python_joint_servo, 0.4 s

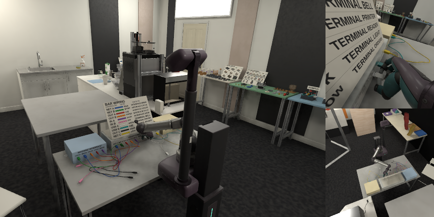R joints 42 93 78 89 43 -94 -33, 660 -98 37, 43 -3 -90, 4 -100 5, 4, tips 18 33 107, 19 59 109, 6 45 63, -10 43 55, -22 42 51. Torso joints 705. Base. Camera -656 796 901, 73 -59 -34, -62 -78 4
arm.servo_j([0.733, 1.615, 1.366, 1.559, 0.759, -1.635, -0.580])
arm.gripper.move(0.004)
arm.move_thumb(0.018, 0.033, 0.107)
arm.move_index(0.019, 0.059, 0.109)
arm.move_middle(0.006, 0.045, 0.063)
arm.move_ring(-0.010, 0.043, 0.055)
arm.move_little(-0.022, 0.042, 0.051)
torso.move(0.705)
base.move(0.000, 0.000, 0.000)

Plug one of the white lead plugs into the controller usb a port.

arm.servo_j([0.725, 1.615, 1.366, 1.540, 0.759, -1.625, -0.586])
arm.gripper.move(0.000)
arm.move_thumb(0.019, 0.042, 0.101)
arm.move_index(0.020, 0.048, 0.102)
arm.move_ring(-0.010, 0.044, 0.055)
arm.move_little(-0.021, 0.042, 0.051)
